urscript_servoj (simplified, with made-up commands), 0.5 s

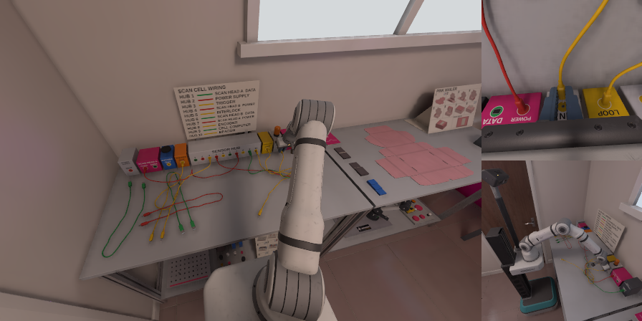R joints 26 52 81 20 29 -43, 712 -281 49, 37 0 -93, -1 100 0, 11. Torso joints 572. Base. Camera 3 132 727, 70 -16 -70, -22 -97 0
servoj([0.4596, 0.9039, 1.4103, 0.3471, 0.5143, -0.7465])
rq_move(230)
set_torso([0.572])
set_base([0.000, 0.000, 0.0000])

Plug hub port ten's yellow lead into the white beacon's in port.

servoj([0.4460, 0.9413, 1.3327, 0.3156, 0.5488, -0.7011])
rq_move(255)
